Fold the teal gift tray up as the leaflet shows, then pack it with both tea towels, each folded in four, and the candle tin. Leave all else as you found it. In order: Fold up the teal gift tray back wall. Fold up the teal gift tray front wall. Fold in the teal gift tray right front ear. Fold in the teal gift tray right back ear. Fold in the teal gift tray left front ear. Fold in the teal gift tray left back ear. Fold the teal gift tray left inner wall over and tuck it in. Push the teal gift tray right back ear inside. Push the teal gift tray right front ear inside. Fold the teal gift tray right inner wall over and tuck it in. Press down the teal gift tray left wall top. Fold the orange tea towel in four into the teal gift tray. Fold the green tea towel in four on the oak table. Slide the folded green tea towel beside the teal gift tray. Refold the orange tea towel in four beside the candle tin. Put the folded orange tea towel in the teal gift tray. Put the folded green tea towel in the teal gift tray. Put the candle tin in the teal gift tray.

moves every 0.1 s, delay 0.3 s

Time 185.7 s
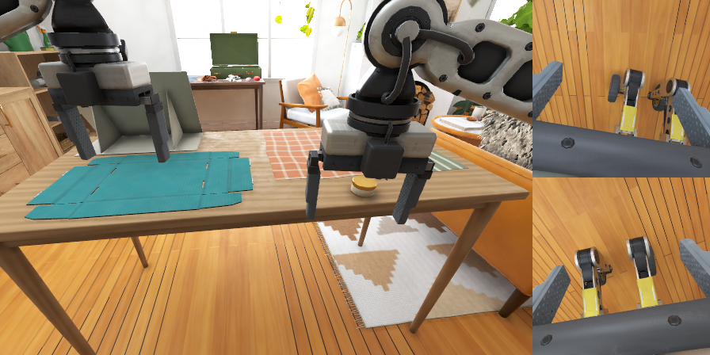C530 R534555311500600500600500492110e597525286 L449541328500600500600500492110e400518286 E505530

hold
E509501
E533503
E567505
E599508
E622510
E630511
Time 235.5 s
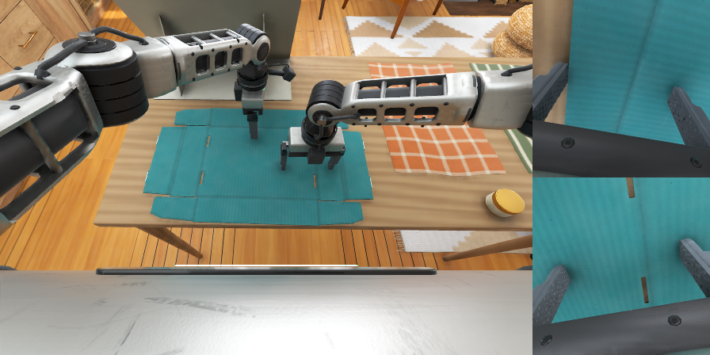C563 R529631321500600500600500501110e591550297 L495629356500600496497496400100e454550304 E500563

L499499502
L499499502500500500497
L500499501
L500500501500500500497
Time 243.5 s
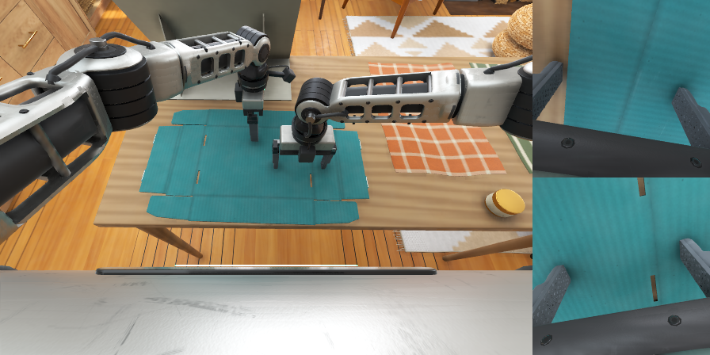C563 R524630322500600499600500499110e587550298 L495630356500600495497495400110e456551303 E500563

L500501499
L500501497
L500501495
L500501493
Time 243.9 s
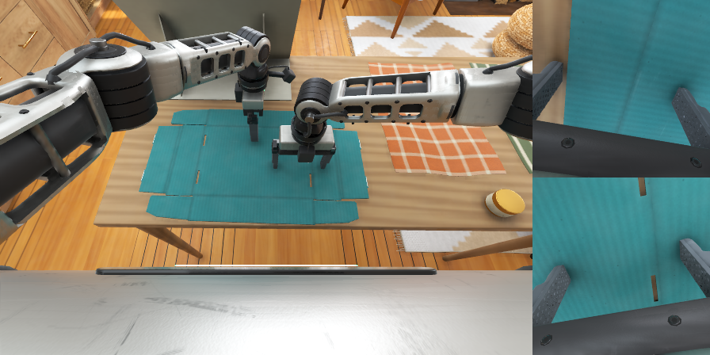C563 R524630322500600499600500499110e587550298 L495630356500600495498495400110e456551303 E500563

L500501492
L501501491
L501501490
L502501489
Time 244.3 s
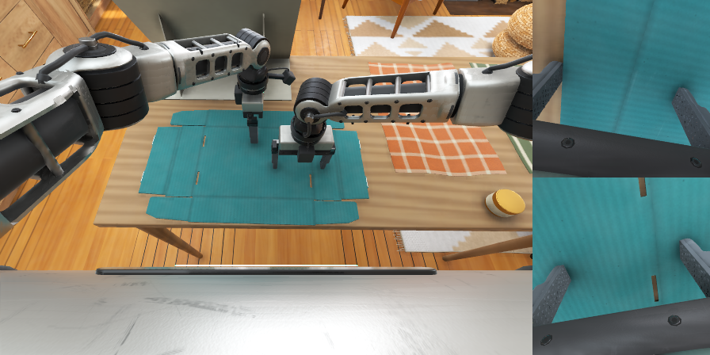C563 R523630321500600499600500500110e587550298 L495630354500600496498496400110e453551304 E500563

L502501490
L502501489
L502501488e493497501
L502502489
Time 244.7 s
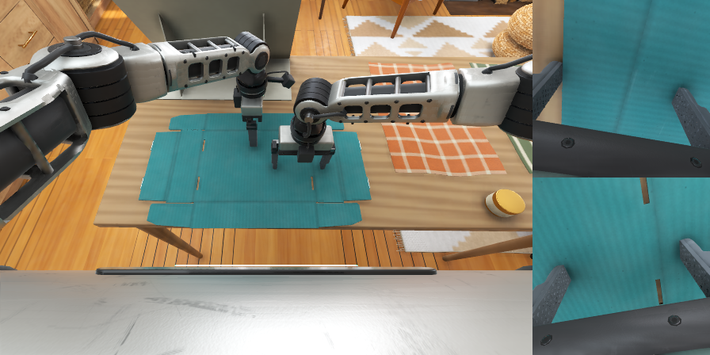C563 R523630321500600499600500500110e587550298 L494630352499600496498496400110e449551304 E500563

L503501491
L503501492
hold
hold
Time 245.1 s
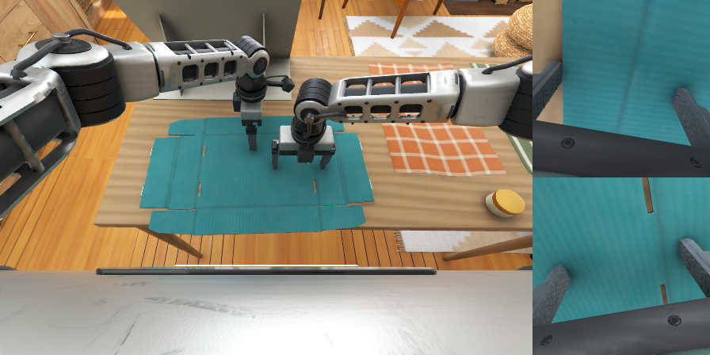C563 R523630321500600499600500500110e587550298 L494631349499600496499496400110e446550304 E500563

hold
R500504502
R500507502
R500510502
R501512502
R501514502
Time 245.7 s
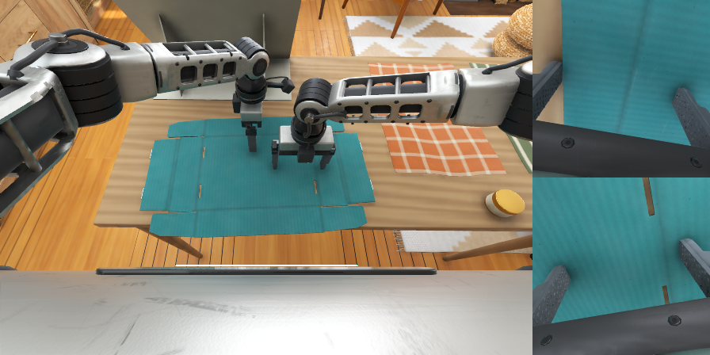C563 R523631321500600499600500500110e587551298 L494631348499600496499496400110e445550304 E500563

hold
hold
L503502495498501499500
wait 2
L497495498
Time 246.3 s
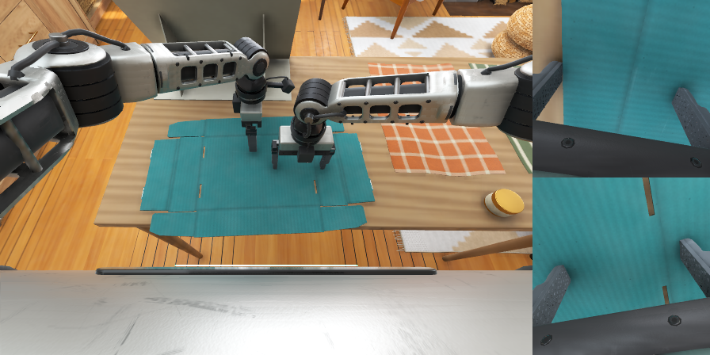C563 R523631322500600499600500500110e587551299 L494631349499600497499497400110e445550305 E500563

L491489499
L484485496499501500500
R501515502 L483484491501500500500
L489489478503499500500
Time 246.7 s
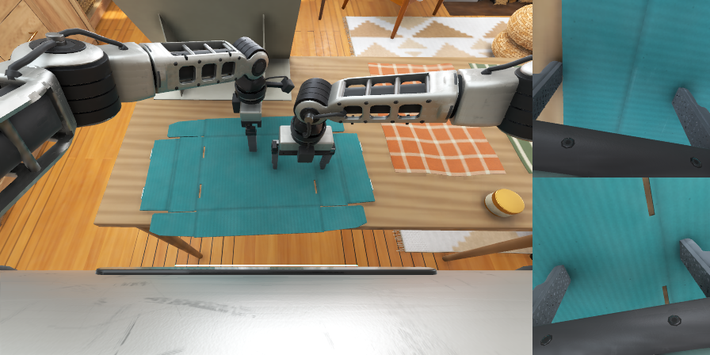C563 R523631322500600499600500500110e587551299 L494630348500600497498497400110e444550305 E500563

L497496466505499500500
L500499460505498500500e475495495
L501498459505498500500e480494496
L501498459505499500500
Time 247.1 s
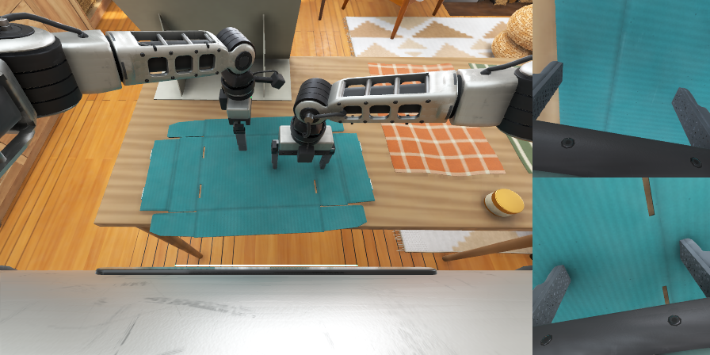C563 R523631322500600499600500500110e587551299 L488623343500600499498499400110e432546305 E500563

L500499460505499500500
L500499460505498501500
L500499459505498500500
L500499460505499500500
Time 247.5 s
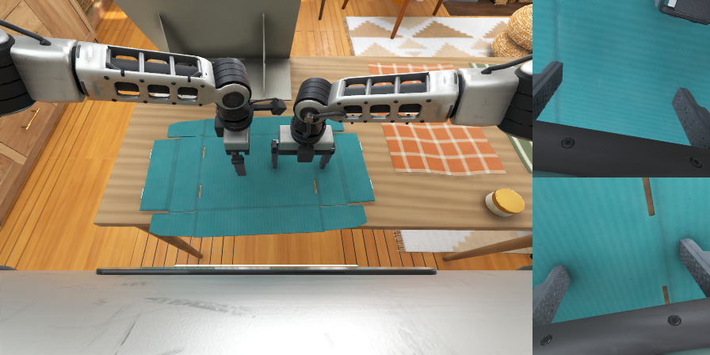C563 R523630322500600499600500500110e587551299 L488621325500600508501508400110e422544302 E500563

L500498460505499500500
L500498460505499500500
L500501463505498500500e509510500
L500512475503499501500e511513499
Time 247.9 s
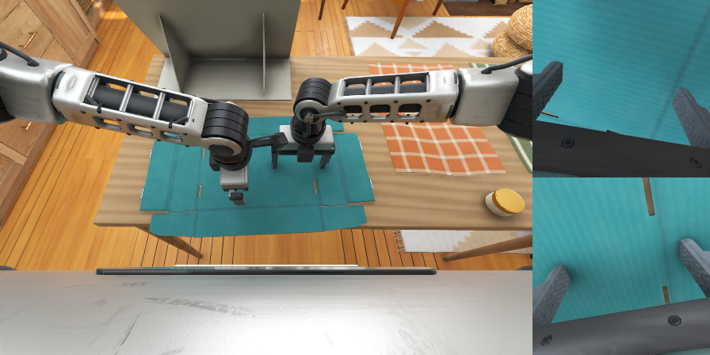C563 R523630322500600499600500500110e587551299 L488620307500598517503517402110e419546301 E500563

L500523489502500501500e507517496
L499527498e503515495
L500522503e501510496
L500513504e500504498
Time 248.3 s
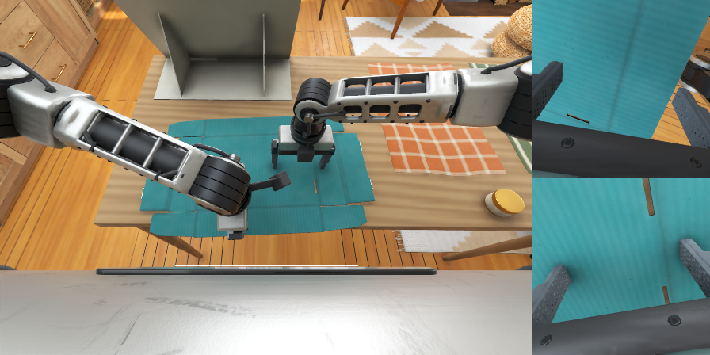C563 R523631322500600499600500500110e586551299 L488622291499597525505525403110e422551300 E500563

hold
hold
hold
hold
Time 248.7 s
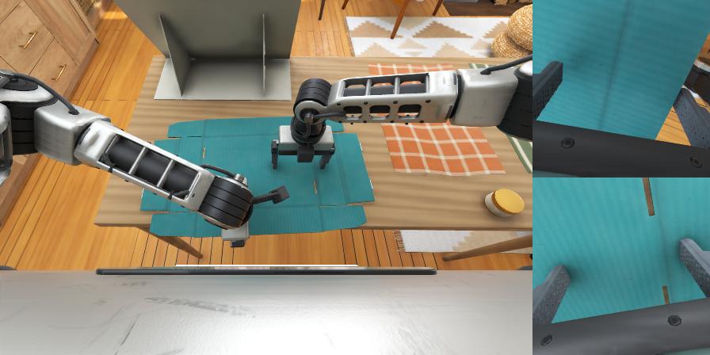C563 R523631322500600499600500500110e586551299 L488631291499597526505526403110e423556298 E500563

hold
hold
L500501502
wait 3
L500501505
L500500507
L500499506
hold
L500498504
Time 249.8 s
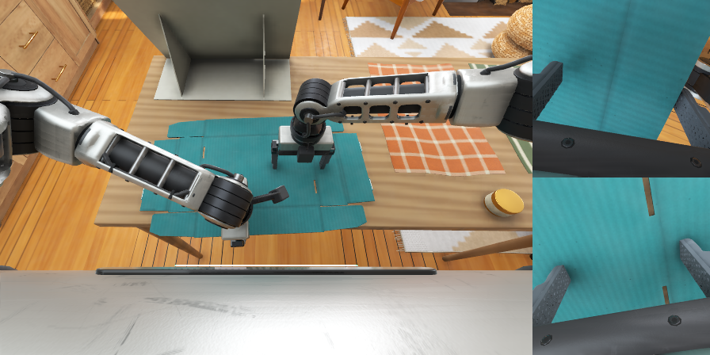C563 R523631322500600499600500500110e586551299 L488631291499597526505526403110e423556298 E500563

L501497504
L501497504
L501498504
hold
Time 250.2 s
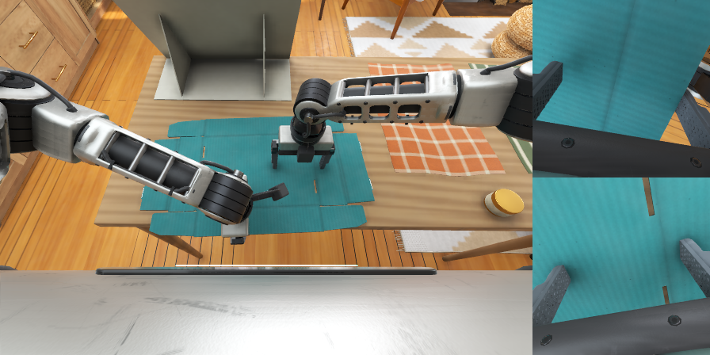C563 R523631322500600499600500500110e586551299 L488630292499597525504525403110e423555298 E500563

hold
L501498504
L501496504
L501495504500499499500
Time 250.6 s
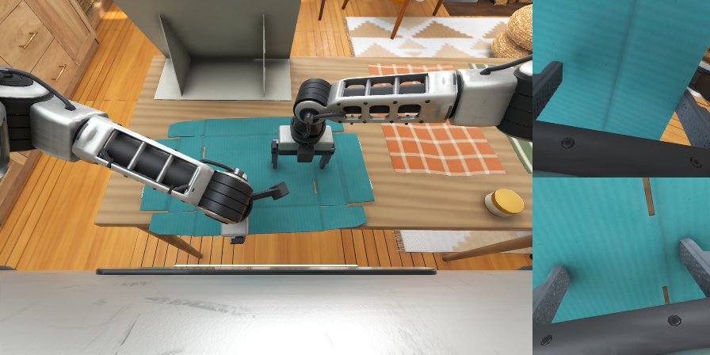C563 R523631322500600500600500500110e586551299 L488630292498597525504525403110e423555299 E500563

L501495504
hold
hold
hold
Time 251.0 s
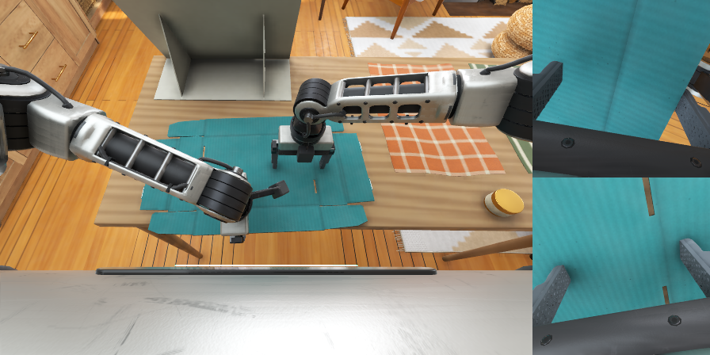C563 R523631322500600500600500500110e586551299 L488628292499597525505525403110e423554299 E500563

L501497504
L501496504
L500495505
L500494505
hold
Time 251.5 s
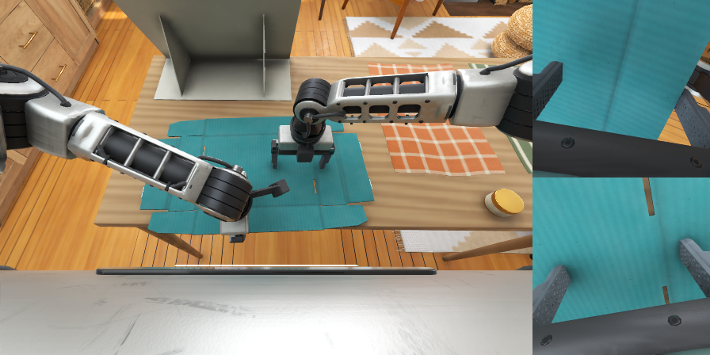C563 R523631322500600500600500499110e586551299 L488627292499597525505525403110e422554299 E500563

hold
hold
L501496505
L501494506
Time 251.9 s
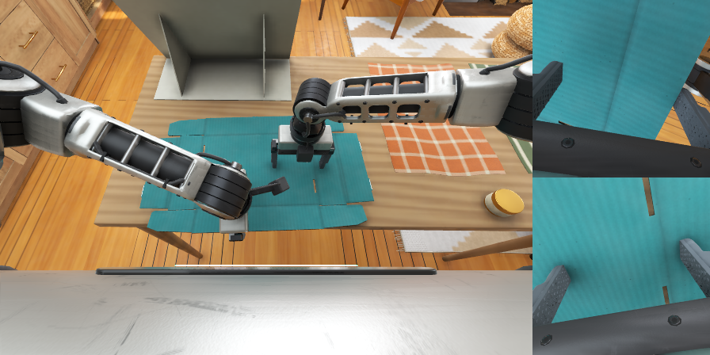C563 R523631323500600500600500499110e586551299 L488626292499597525505525403110e422553299 E500563

L501493507
L501493507
hold
L501497506
R502516499
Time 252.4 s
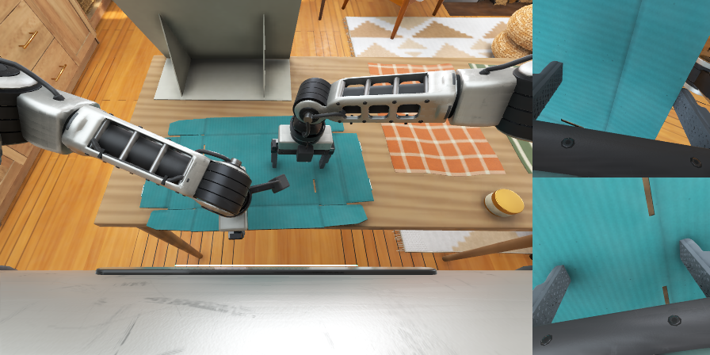C563 R523631323500600500600500499110e586551299 L488625293499597525505525403110e422552299 E500563

hold
hold
hold
R502518499
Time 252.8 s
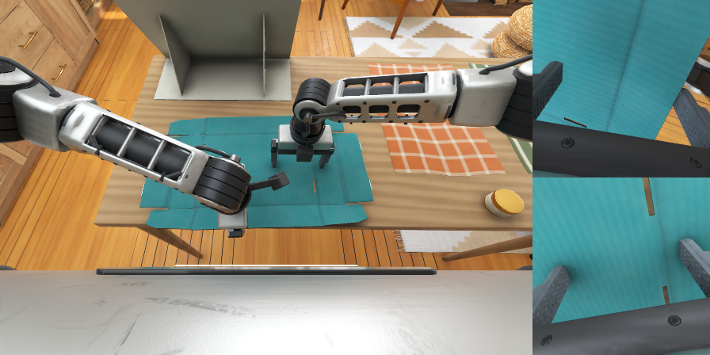C563 R523631323500600500600500498110e586551299 L488624294499597525505525403110e421551299 E500563

R502519499
hold
R502520498
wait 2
L501497506
L501495507
L501494508
L501494509
L501494509
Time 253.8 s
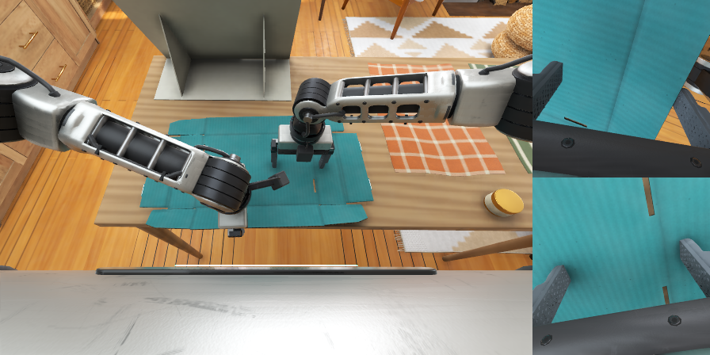C563 R523631323500600500600500498110e586551299 L488623294499597525505525403110e421551300 E500563

L500494510
hold
hold
hold
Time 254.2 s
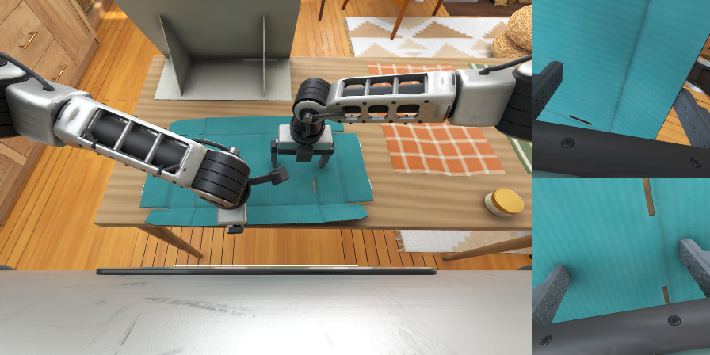C563 R523631323500600500600500498110e586551299 L488621295499597524504524403110e421550300 E500563

L501497508
L500495511
L500494512
L500495513
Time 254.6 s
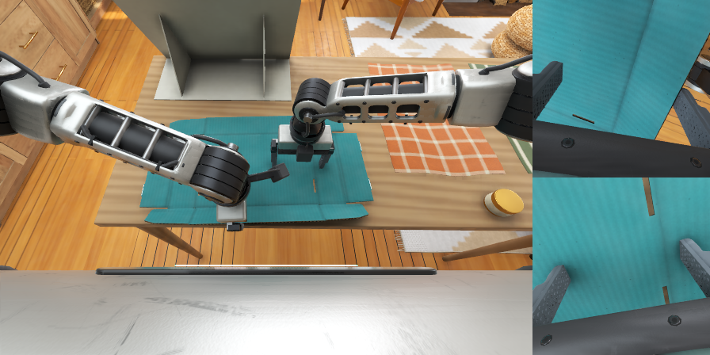C563 R523631323500600500600500498110e586551299 L487620296499597524505524403110e420549300 E500563

L500495513
L500496513
hold
L500500508
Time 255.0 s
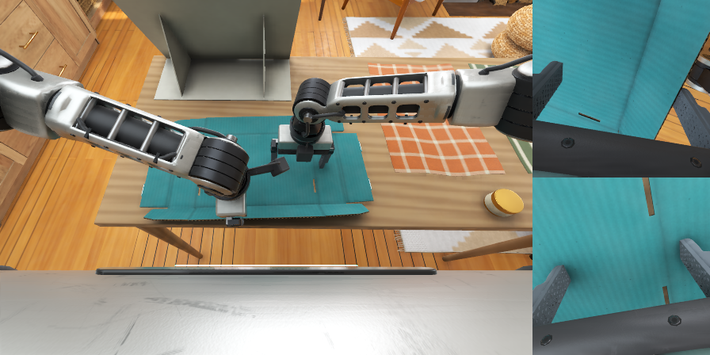C563 R523631323500600500600500498110e586551299 L487618298499597524504524403110e420547301 E500563

hold
hold
L500500511500499500500
L500499514498499500500
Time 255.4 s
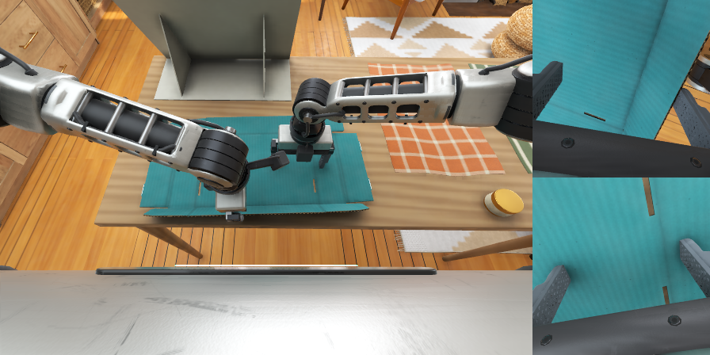C563 R523631323500600500600500498110e586551299 L487617299499597524505524403110e419546301 E500563

L500500516496499500500
L499501516495499500500
L499501517495499500500
L499502517495500500500e500493502
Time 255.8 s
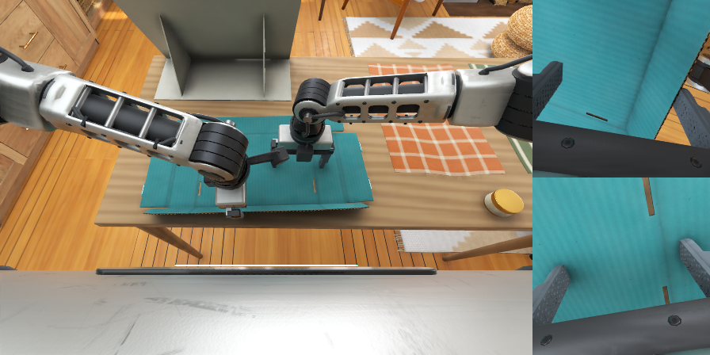C563 R523631323500600500600500498110e586551299 L487616301499598521505521402110e419545301 E500563

L499503516495500500500
L499504515494499500500
L499504515495499499500
L499504515496500499500
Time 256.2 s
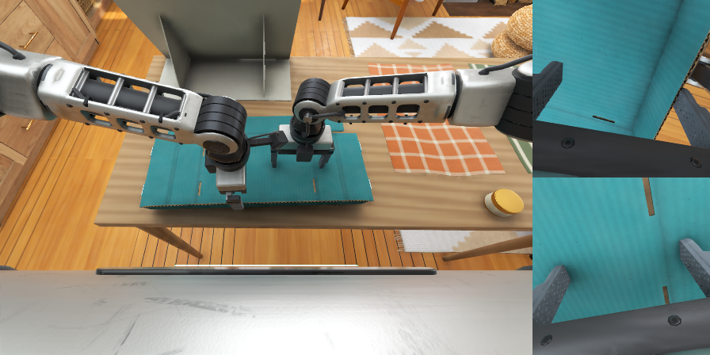C563 R523631323500600500600500498110e586551299 L487616305499599511505511401110e418543301 E500563

L499505515497500500500
L499505514497500500500
L499505512
L499505511
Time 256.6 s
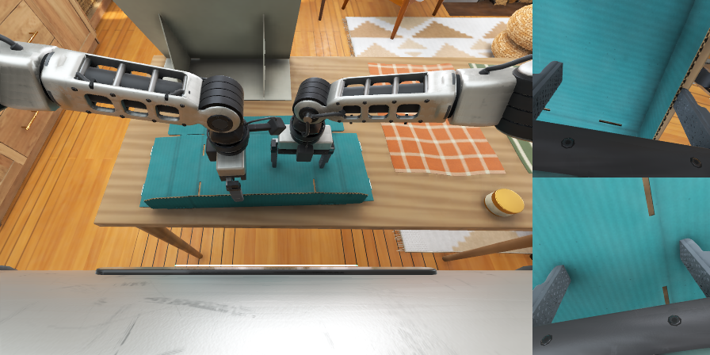C563 R523631323500600500600500498110e586551299 L487617309500600502505502400110e418543301 E500563

hold
hold
hold
L499501500
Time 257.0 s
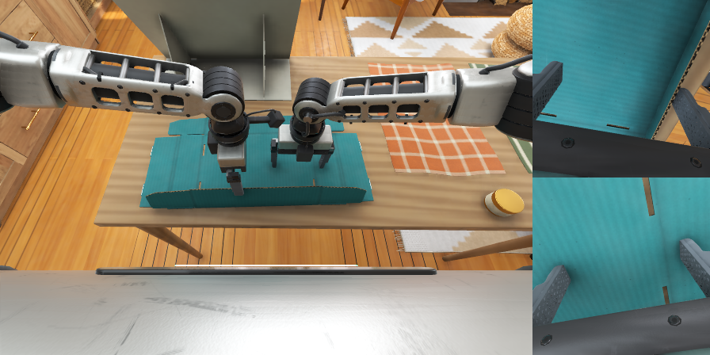C563 R523631323500600500600500498110e586551299 L487618313501600499505499400110e419543301 E500563

L499500495
L499500492
L500501490
L500502489
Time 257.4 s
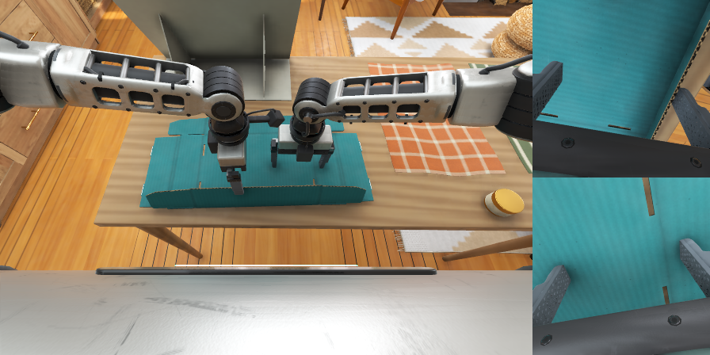C563 R523631323500600500600500498110e586551299 L487618313501600499505499400110e418543301 E500563

L500503490500500501500
L500503495
hold
hold
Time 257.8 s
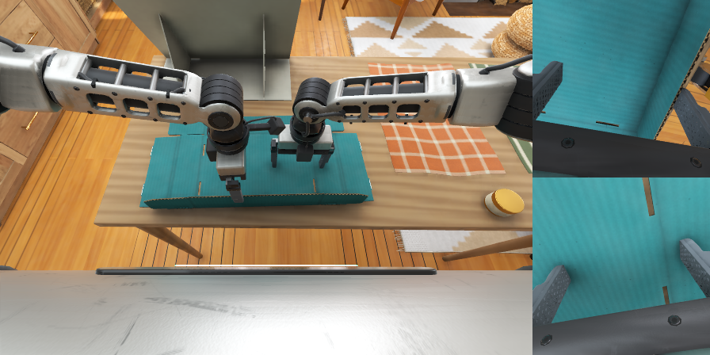C563 R523631323500600500600500498110e586551299 L487617307501600499505499400110e418543301 E500563

L499501508
L499501513
L499502517
L499503518
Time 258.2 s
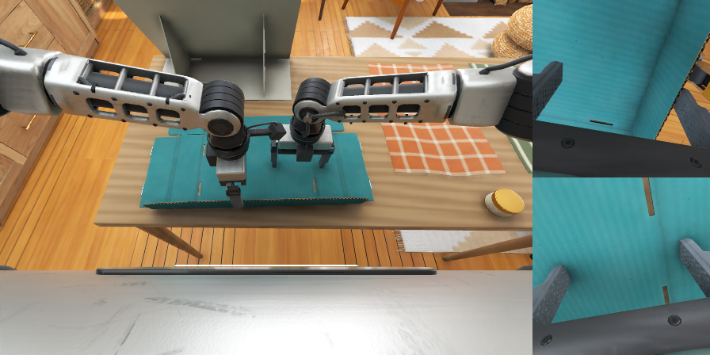C563 R523631323500600500600500498110e586551299 L487618306500600499505499400110e418544301 E500563

L499504518
L499505517
L499506515
L499507514
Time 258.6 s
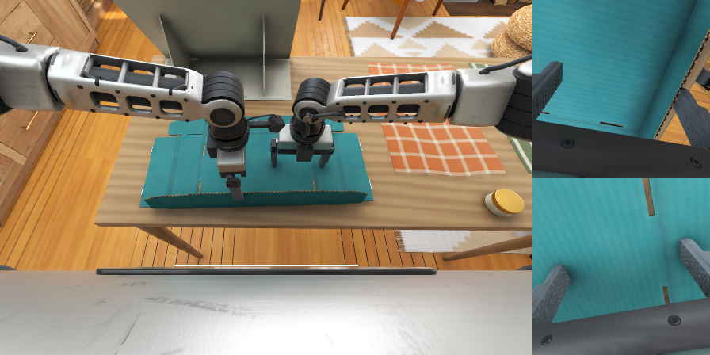C563 R523631323500600500600500498110e586551299 L487618311500600499505499400110e418544301 E500563

L499508513
L499508512
hold
hold
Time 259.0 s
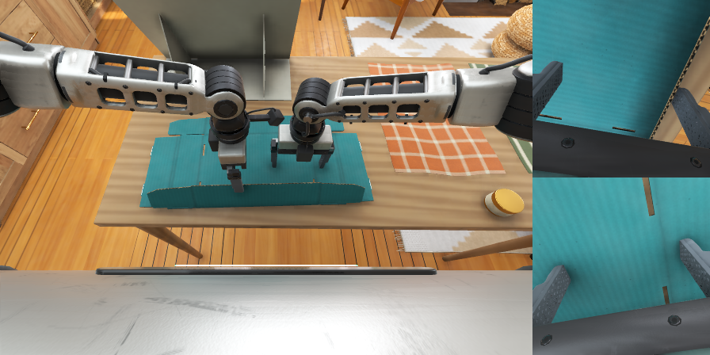C563 R523631323500600500600500498110e586551299 L487620315500600498505498400110e419544301 E500563

hold
L500498499
L500494493e498494501
L500493489e495493500
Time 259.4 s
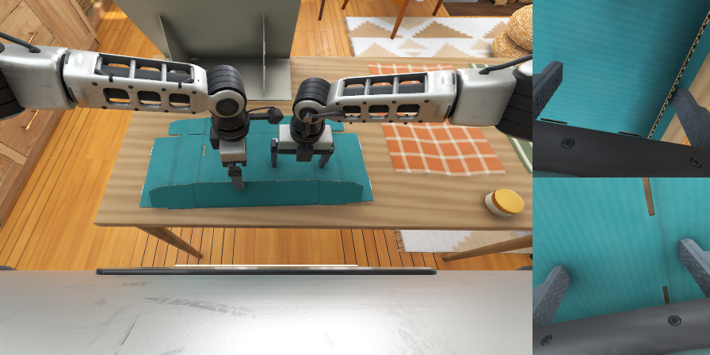C563 R523631323500600500600500498110e586551299 L487621317500600498505498400110e420545301 E500563

L500495487
L500497486
L501499485
L501502486
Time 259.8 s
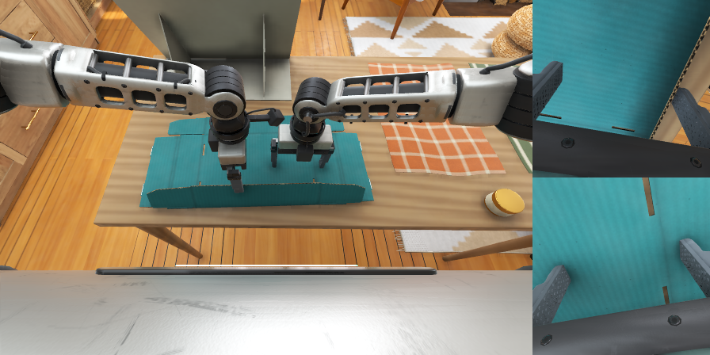C563 R523631323500600500600500498110e586551299 L487619314500600499505499400110e419543301 E500563

L501503488
L500503493
hold
hold
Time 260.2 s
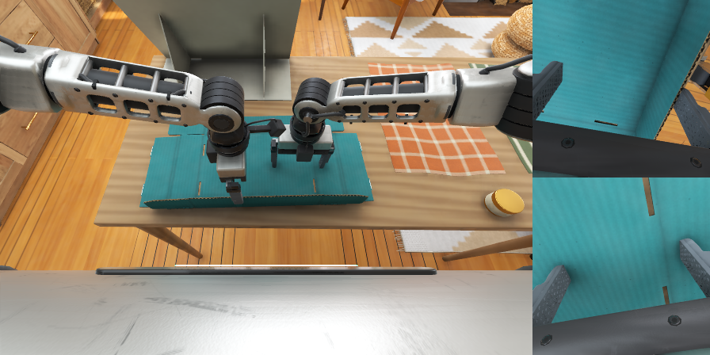C563 R523631323500600500600500498110e586551299 L487618307500600500505500400110e418543301 E500563

hold
hold
L500500510
L500499518
L499501522
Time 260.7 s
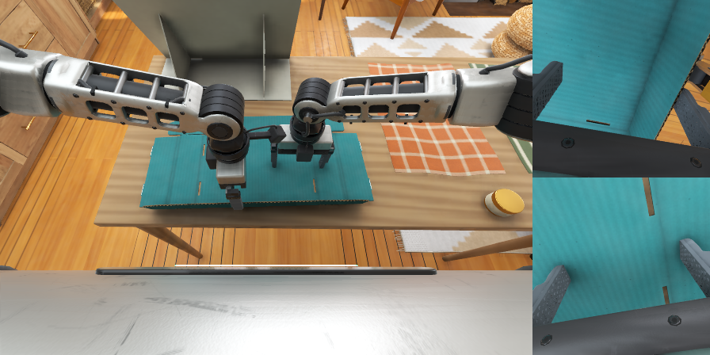C563 R523631323500600500600500498110e586551299 L487618304500600500505500400110e418544301 E500563

L499503522
L499507522
L499510521
L499512518
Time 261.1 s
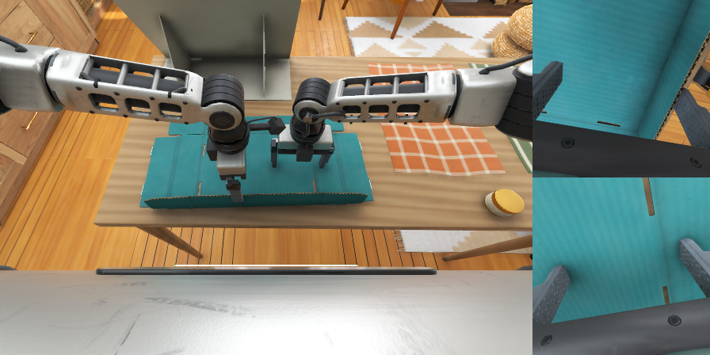C563 R523631323500600500600500498110e586551299 L487618310500600499505499400110e418543301 E500563

L499512515
L499512512
L499513511
L499514511
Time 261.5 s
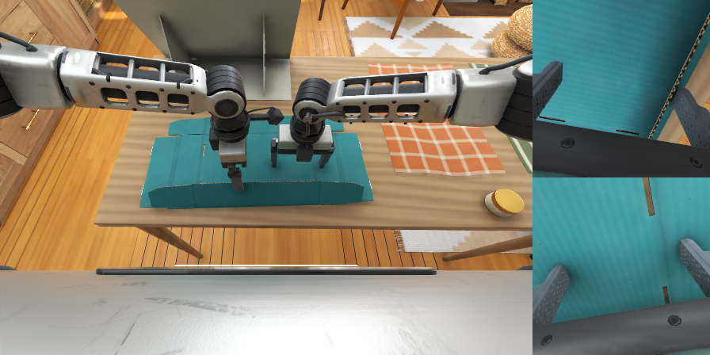C563 R523631323500600500600500498110e586551299 L487621317500600499505499400110e420545301 E500563

R502520498 L499515511
R502521498
hold
hold
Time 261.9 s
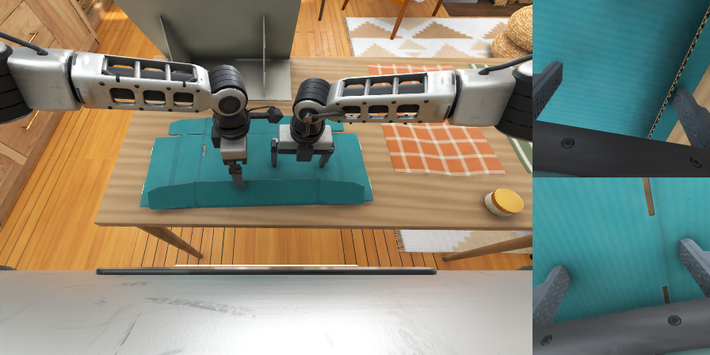C563 R523631323500600501600500498110e586551299 L487623319500600496504496400110e421546302 E500563

hold
hold
hold
L499504505e500497501
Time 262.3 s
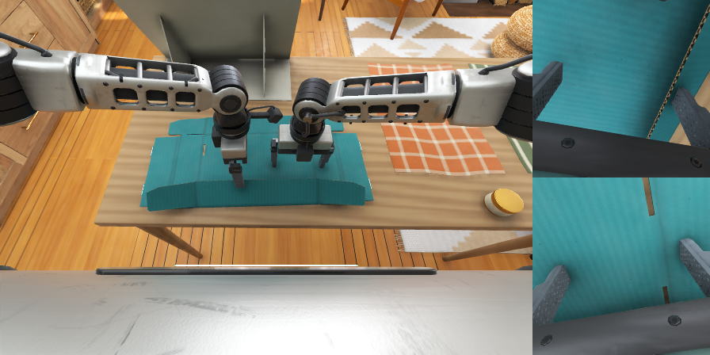C563 R523631323500600501600500498110e586551299 L487624320501600495504495400110e422547302 E500563

L499499502
L500493497
L500489492
L501489487
